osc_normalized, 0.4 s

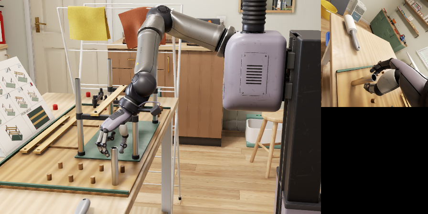R 415 166 110, 0 0 -100, 82 57 0, 29, tips 12 19 104, 20 60 105, 6 60 105, -8 34 55. Base. Camera 114 1261 556, 15 -95 -27, -99 -15 0

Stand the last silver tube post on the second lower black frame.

[0.000, 0.000, 0.000, 0.000, 0.000, 0.000, 0.63, 0.000, 0.043, 0.000, 0.000, -0.043, 0.000, 0.000, -0.060, 0.000, 0.000, 0.000, 0.000, 0.000, 0.000, 0.000]
